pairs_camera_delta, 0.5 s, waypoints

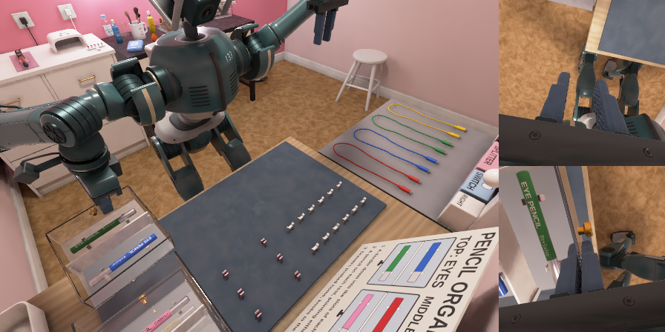R -297 83 527, -15 72 68, -71 -56 43, 3. L 199 -350 695, 3 71 70, -76 47 -45, 28. Base. Camera 599, -3 -71 -70

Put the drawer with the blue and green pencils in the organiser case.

R: position x=+9 y=+13 z=-17 rotation rx=+0.3 ry=+1.0 rz=+1.9 grip=-3 | L: position x=+0 y=+0 z=+0 | base forward=+0 left=+0 turn_left=+0.0
